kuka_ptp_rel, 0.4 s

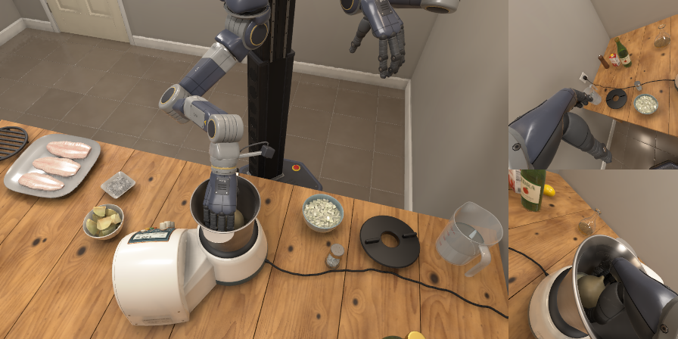R joints 78 59 -67 93 37 -80 34, 496 -488 173, 0 0 -100, 83 -56 0, 63, tips 15 8 124, 21 85 126, 4 87 125, -12 82 122, -28 84 109. L joints -1 114 -63 84 72 -115 78, 424 -62 459, 0 0 -100, -100 0 0, 96, tips 15 12 123, 21 -106 124, 4 -106 125, -13 -107 122, -28 -104 102. Torso joints 664. Camera 927 -659 926, -56 31 -77, 49 87 0

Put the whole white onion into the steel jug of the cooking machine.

R: PTP_REL {A1 -0.01, A2 -0.23, A3 -0.15, A4 -0.03, A5 -0.23, A6 0.18, A7 0.05}
R: GRIP(48.2)
R: SET_thumb({thumb_x 1.4, thumb_y 0.0, thumb_z 0.4})
L: PTP_REL {A1 0.02, A2 -0.03, A3 -0.01, A4 0.06, A5 -0.01, A6 0.01, A7 0.04}
